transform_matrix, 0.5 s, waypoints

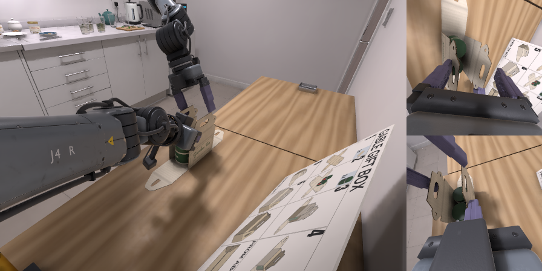R 264 -32 127, 54 62 -57, 72 -69 -6, 0. L 279 55 166, 33 -31 -89, 64 -61 46, 94. Base. Camera 192 -498 451, 16 81 -56, 99 -16 6
right matrix: 0.430 0.721 0.544 0.264 0.377 -0.690 0.617 -0.032 0.820 -0.060 -0.569 0.127; gripper: 0.000
left matrix: 0.689 0.644 0.332 0.279 0.724 -0.613 -0.315 0.055 0.001 0.458 -0.889 0.166; gripper: 0.094
base: 0.000 0.000 0.000

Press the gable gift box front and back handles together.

right matrix: 0.430 0.721 0.544 0.264 0.376 -0.691 0.618 -0.032 0.820 -0.061 -0.569 0.127
left matrix: 0.704 0.647 0.293 0.280 0.710 -0.632 -0.311 0.054 -0.015 0.427 -0.904 0.165
